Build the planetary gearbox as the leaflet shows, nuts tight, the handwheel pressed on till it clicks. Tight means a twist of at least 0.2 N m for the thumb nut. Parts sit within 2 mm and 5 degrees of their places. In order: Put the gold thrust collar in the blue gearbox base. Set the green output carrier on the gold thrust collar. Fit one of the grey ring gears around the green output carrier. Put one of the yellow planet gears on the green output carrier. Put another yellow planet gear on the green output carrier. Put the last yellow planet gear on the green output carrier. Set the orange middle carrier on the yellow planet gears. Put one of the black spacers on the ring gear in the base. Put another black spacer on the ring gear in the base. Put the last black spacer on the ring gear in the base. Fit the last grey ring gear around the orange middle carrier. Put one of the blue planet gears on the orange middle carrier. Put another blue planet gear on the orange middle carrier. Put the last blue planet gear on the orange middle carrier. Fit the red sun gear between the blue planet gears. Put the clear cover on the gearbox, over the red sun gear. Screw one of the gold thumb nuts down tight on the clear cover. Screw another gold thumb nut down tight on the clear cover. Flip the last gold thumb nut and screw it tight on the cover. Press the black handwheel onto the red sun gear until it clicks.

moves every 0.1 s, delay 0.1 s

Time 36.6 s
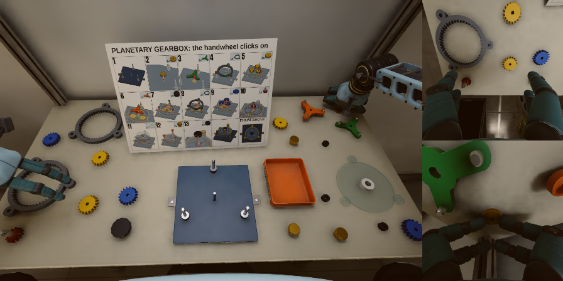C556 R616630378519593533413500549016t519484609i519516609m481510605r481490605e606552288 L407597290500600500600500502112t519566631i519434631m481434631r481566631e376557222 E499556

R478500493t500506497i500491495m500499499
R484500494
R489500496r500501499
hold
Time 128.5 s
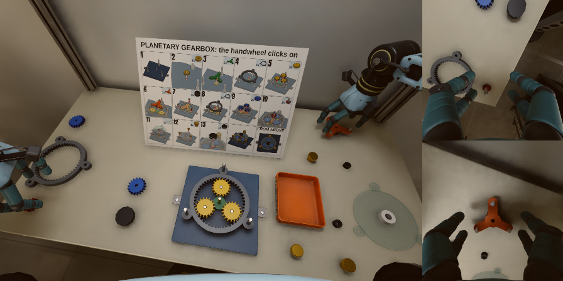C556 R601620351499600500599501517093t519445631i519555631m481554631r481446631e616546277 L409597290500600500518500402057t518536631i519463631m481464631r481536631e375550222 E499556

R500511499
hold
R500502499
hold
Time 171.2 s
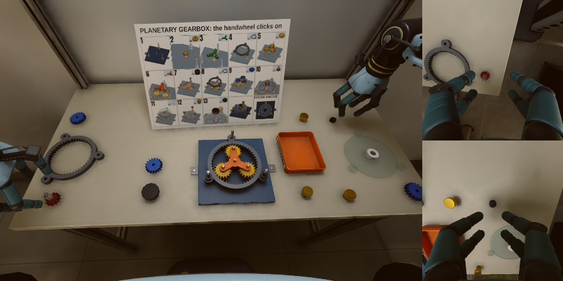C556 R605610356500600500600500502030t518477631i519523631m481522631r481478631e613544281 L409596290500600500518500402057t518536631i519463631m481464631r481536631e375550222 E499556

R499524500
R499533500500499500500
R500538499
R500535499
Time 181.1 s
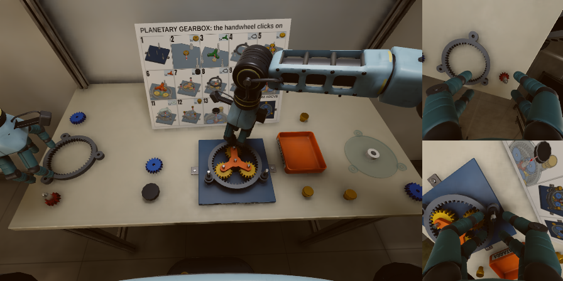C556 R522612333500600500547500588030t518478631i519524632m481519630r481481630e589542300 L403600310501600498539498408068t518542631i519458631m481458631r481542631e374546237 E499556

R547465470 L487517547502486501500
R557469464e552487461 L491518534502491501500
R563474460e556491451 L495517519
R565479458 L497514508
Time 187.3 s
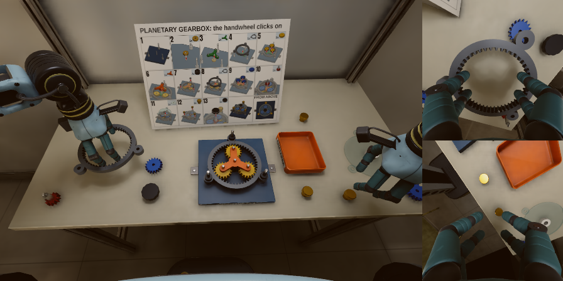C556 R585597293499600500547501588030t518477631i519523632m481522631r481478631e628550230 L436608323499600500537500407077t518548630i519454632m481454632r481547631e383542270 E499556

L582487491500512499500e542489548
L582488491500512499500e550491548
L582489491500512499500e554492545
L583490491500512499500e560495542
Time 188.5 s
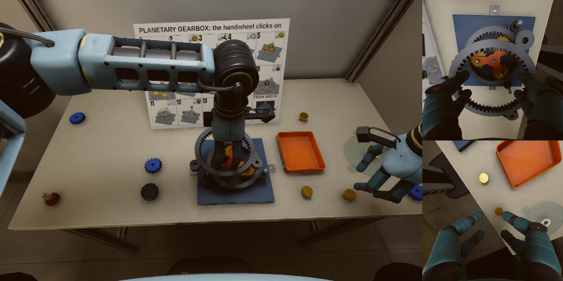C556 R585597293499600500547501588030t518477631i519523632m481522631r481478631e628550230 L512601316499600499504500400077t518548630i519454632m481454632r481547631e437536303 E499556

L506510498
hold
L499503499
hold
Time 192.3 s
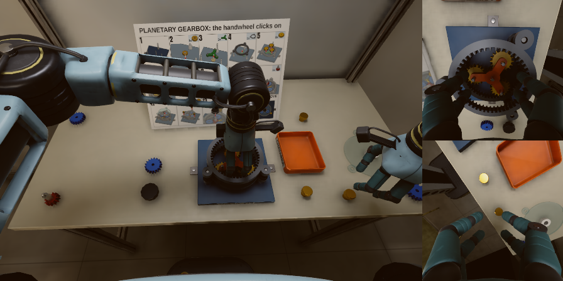C556 R585597293499600500547501588030t518477631i519523632m481522631r481478631e628550230 L516609316500600500503500400078t518547629i519453632m481453631r481547631e441541304 E499556

hold
hold
L498501499
L499504499
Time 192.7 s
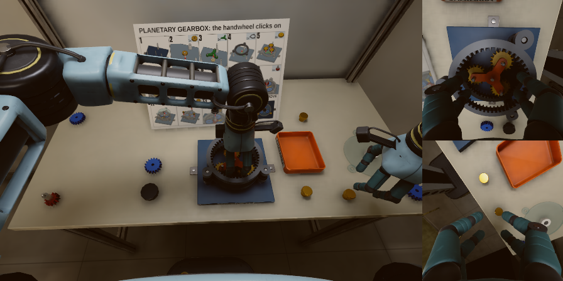C556 R585597293499600500547501588030t518477631i519523632m481522631r481478631e628550230 L516609316501600501503501400078t518547629i519453632m481453631r481547631e441541304 E499556

L499506499
L499508499
L498509500
L498507499
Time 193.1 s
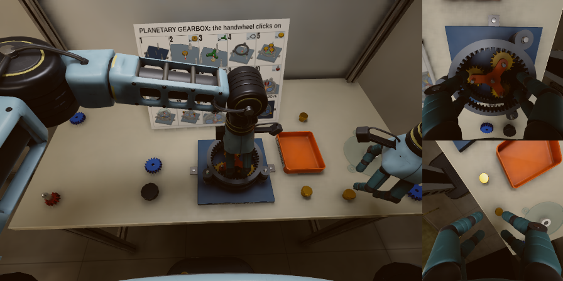C556 R585597293499600500547501588030t518477631i519523632m481522631r481478631e628550230 L516611316501600501503501400078t518547629i519453632m481453631r481547631e441542304 E499556

L498506499
L498504499
hold
hold
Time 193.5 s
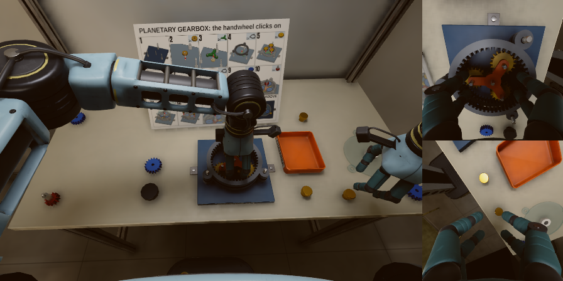C556 R585597293499600500547501588030t518477631i519523632m481522631r481478631e628550230 L516613316501600501503501400078t518547629i519453632m481453631r481547631e441543304 E499556

Lt500496502i500503500m500504500r500496501
hold
L498500499
L499498499t500495500i500504500m500504500r500495500
L499491499t500489499i500514499m500516499r500485499
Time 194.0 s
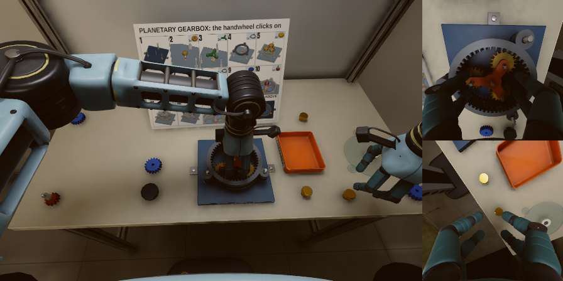C556 R585597293499600500547501588030t518477631i519523632m481522631r481478631e628550230 L516613316501600501503501400072t518544631i519455632m481455631r481543632e441543304 E499556

L496483499500498500500t500482498i500525497m500526497r500475496
L484475498499488502500t500503500i500499500m500498500r500503500
L470471498498476505500
L454474498497462509500m500485501
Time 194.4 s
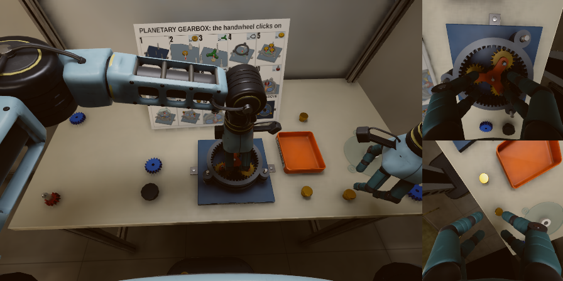C556 R585597293499600500547501588030t518477631i519523632m481522631r481478631e628550230 L515609316501600501507501400044t518531630i519471630m481472630r481527630e440541304 E499556

L444480498495452512500r500508500
L437487498493446513500
L434492499491443512500
L433496499489442511500e454497487
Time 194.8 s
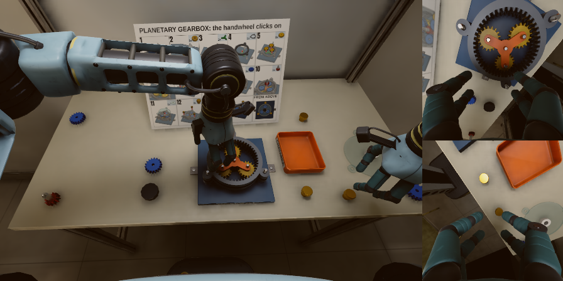C556 R585597293499600500547501588030t518477631i519523632m481522631r481478631e628550230 L499602315491599494551500414069t518543631i519458632m481458631r481542631e430536302 E499556

L432499499487443509500e451499483
L432502499486444507500
L435505499486446505500
L441509498488456503500
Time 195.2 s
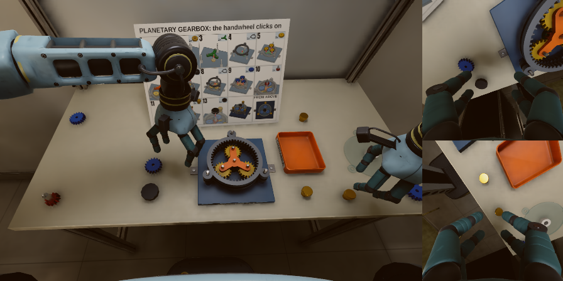C556 R585597293499600500547501588030t518477631i519523632m481522631r481478631e628550230 L478601315491597476592499462069t518543631i519457631m481457631r481543631e414536297 E499556

L449512498491469502500
L465515498495483501500
L481515498
L493512499
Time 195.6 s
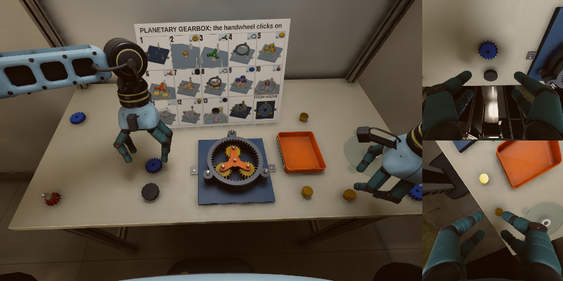C556 R585597293499600500547501588030t518477631i519523632m481522631r481478631e628550230 L461604315502593463600499502069t518543631i519457631m481457631r481543631e400539290 E499556

hold
hold
hold
hold
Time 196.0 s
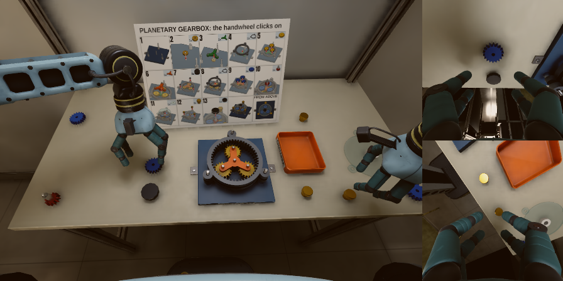C556 R585597293499600500547501588030t518477631i519523632m481522631r481478631e628550230 L460608315502593463600499504069t518543631i519457631m481457631r481543631e399540289 E499556

L500505499t500495500i500504500m500505500r500496500
L500511499500501501500
L500523499t500495500r500496500
L500532500500502501500t500496500i500504500m500504500r500495500
L500536500i500504500m500504500
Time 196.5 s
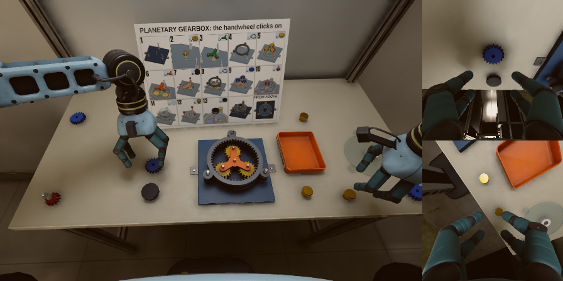C556 R585597293499600500547501588030t518477631i519523632m481522631r481478631e628550230 L460611315501593463600500503062t518539631i519460632m481461631r481540631e400541290 E499556

L500534499500501500500t500493500i500511499m500511499r500489499
L499527499t500497500i500503500m500504500r500497500
L499518499t500501500i500500499m500499500r500501500
L499510499i500496500r500504500
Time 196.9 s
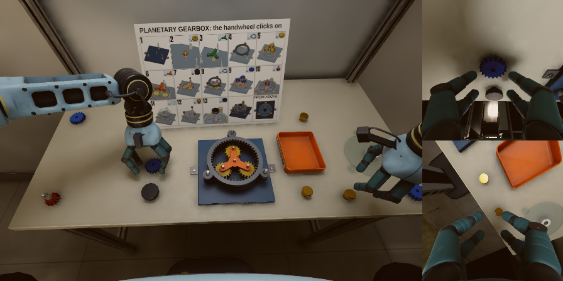C556 R585597293499600500547501588030t518477631i519523632m481522631r481478631e628550230 L460622315500592462600501502049t518533631i519467631m481468631r481532631e402546291 E499556

L499505499i500497500r500503500
hold
hold
hold
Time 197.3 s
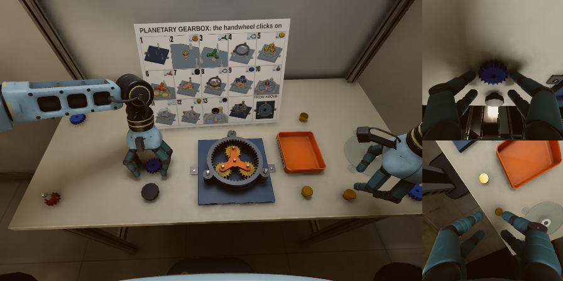C556 R585597293499600500547501588030t518477631i519523632m481522631r481478631e628550230 L460624315500593463600500502055t518536631i519464631m481464631r481536631e402548292 E499556

L500501499
L500502499t501500500
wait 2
Lt500488500i500512500m500512500r500488500
hold
Lt500488500m500512500r500488500
Lt500494500i500505500m500508500r500492500
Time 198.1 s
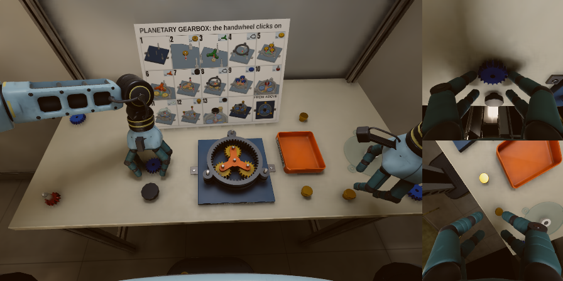C556 R585597293499600500547501588030t518477631i519523632m481522631r481478631e628550230 L460624315500593463600500502044t518529631i519468631m481473631r481527631e402548292 E499556

Lt500496499i500509498m500505498r500495498
Lt500491497i500517496m500511496r500489496
Lt500487496i500523494m500515494r500485494
hold
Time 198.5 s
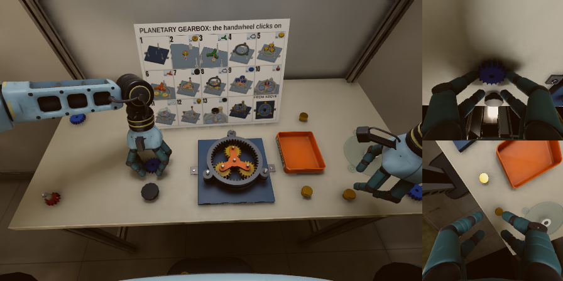C556 R585597293499600500547501588030t518477631i519523632m481522631r481478631e628550230 L460624315501593463600500502043t518528631i519469631m481480630r481520630e402548292 E499556

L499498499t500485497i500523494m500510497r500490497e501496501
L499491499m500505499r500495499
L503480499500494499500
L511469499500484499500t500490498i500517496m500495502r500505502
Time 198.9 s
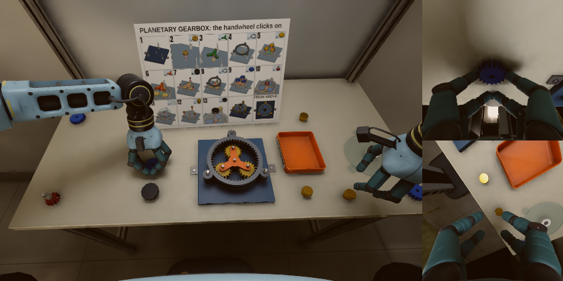C556 R585597293499600500547501588030t518477631i519523632m481522631r481478631e628550230 L460624315500593463600501502041t518527631i519470631m481493626r481507626e402547292 E499556

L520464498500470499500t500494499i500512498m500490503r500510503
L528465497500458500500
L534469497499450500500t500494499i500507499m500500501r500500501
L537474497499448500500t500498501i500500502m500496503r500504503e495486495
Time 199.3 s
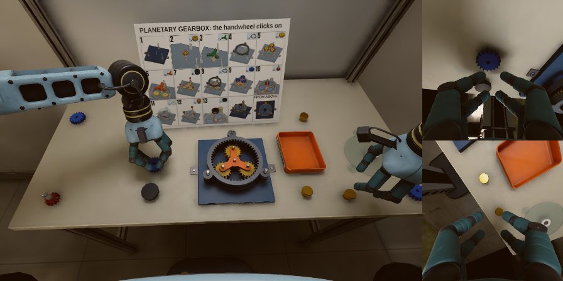C556 R585597293499600500547501588030t518477631i519523632m481522631r481478631e628550230 L465614315511593465596500528022t518520630i519481629m481486628r481514628e400543290 E499556

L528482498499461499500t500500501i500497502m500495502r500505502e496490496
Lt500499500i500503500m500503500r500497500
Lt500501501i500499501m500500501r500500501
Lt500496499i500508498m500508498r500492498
